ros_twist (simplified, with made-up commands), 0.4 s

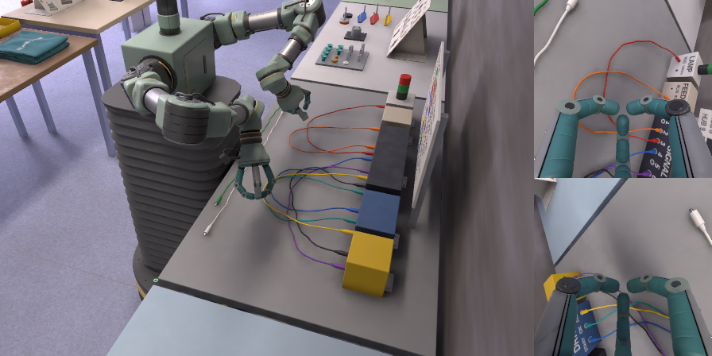R 425 -329 113, 30 -54 -79, -35 71 -62, 13, tips 0 -14 133, 12 7 133, -12 8 132. L 423 160 114, 35 55 -76, 33 68 65, 13, tips 0 14 132, 12 -7 133, -12 -7 133. Base. Camera 733 -1167 896, -25 74 -62, 95 32 1

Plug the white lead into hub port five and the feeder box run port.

right_twist: {linear: {x: -0.144, y: -0.015, z: -0.034}, angular: {x: 0.04, y: 0.02, z: -0.68}}
right_gripper: {position: 0.013}
right_thumb: {thumb_x: 0.000, thumb_y: 0.000, thumb_z: 0.000}
right_index: {index_x: 0.000, index_y: 0.000, index_z: 0.000}
right_middle: {middle_x: 0.000, middle_y: 0.000, middle_z: 0.000}
left_twist: {linear: {x: -0.135, y: 0.131, z: -0.035}, angular: {x: -0.07, y: 0.06, z: 0.64}}
left_gripper: {position: 0.013}
left_thumb: {thumb_x: 0.000, thumb_y: 0.000, thumb_z: 0.000}
left_index: {index_x: 0.000, index_y: 0.000, index_z: 0.000}
left_middle: {middle_x: 0.000, middle_y: 0.000, middle_z: 0.000}
cmd_vel: {linear: {x: 0.000, y: 0.000}, angular: {z: 0.000}}
